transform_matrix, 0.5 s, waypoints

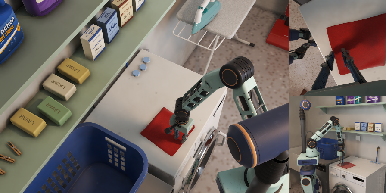R 382 227 887, 0 0 -100, 76 64 0, 28. Camera -382 515 2478, 55 -9 -83, -23 -97 -4
matrix: -0.644 0.765 0.005 0.382 0.765 0.644 -0.001 0.227 -0.004 0.003 -1.000 0.887; gripper: 0.028

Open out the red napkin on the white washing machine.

matrix: -0.630 0.776 0.012 0.379 0.776 0.630 0.004 0.232 -0.004 0.011 -1.000 0.874
